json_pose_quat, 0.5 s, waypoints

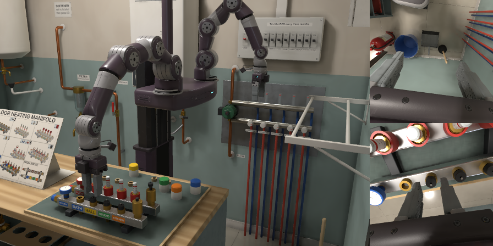R 76 -679 975, 0 0 -100, 100 5 0, 33. L 323 256 1154, 0 0 -100, 0 100 0, 94. Base. Camera 847 -1416 1505, -48 83 -28, 87 50 0
{"right": {"position": [0.076, -0.679, 0.975], "rotation": [0.000, 0.691, 0.723, -0.003], "gripper": 0.033}, "left": {"position": [0.323, 0.256, 1.154], "rotation": [0.001, 0.000, -1.000, -0.001], "gripper": 0.094}, "base": [0.000, 0.000, 0.000]}

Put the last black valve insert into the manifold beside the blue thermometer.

{"right": {"position": [0.088, -0.577, 1.019], "rotation": [-0.001, 0.536, 0.844, 0.000], "gripper": 0.037}}
